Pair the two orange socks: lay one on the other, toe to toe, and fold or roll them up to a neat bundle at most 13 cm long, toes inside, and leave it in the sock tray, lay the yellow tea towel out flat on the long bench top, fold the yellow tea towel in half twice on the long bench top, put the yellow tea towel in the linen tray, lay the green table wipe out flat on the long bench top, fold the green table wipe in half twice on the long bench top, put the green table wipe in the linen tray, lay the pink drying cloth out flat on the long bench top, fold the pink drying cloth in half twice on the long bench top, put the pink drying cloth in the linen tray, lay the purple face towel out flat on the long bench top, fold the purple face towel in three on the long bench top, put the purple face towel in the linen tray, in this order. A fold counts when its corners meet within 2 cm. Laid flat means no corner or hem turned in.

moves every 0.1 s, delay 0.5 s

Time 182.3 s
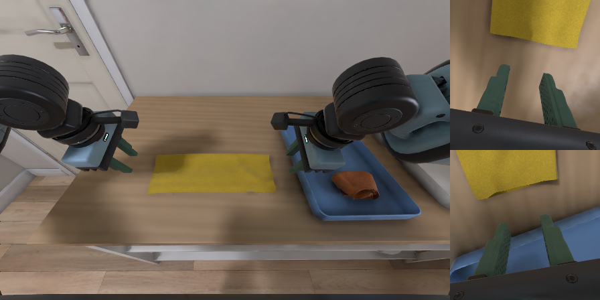C549 R545574311493597521501479598036e619535277 L440575312507598519500519402036e370527263 E500549

hold
R494500500499505500500 L499500500
R487500500499510500500 L497499501500500499500
R481500500498513500500 L495499501
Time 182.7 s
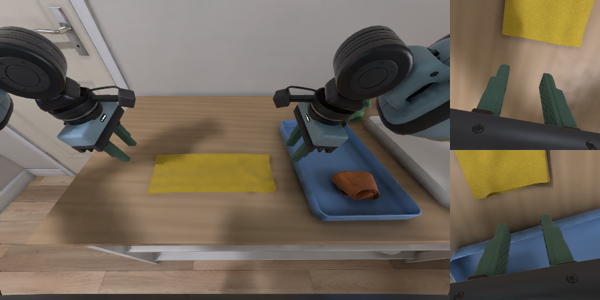C549 R545571314491599514501486599036e618535278 L440572314509599514500514401036e372527264 E500549

R477500500498516500500 L495499500500500499500
R477501500497518500500 L495498500500500499500
R478501500497518500504 L495497500500500498500
R478501500497518500500e479494512 L495497500
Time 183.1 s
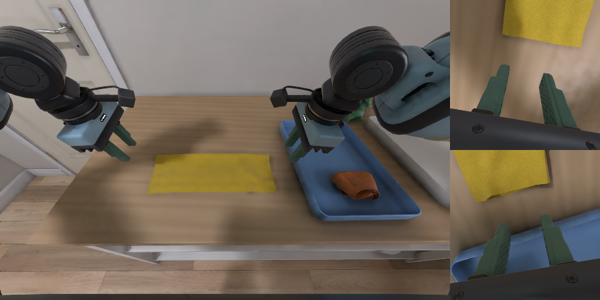C549 R542571313492599514508487599036e616534280 L440571315509599514500514401036e371527264 E500549

R477501499498518500500 L494497500500500499500
R477502500498518500500 L493497500500500499500
R478502501497518500500 L494497500500500498500
R479502500497517500500 L494498500
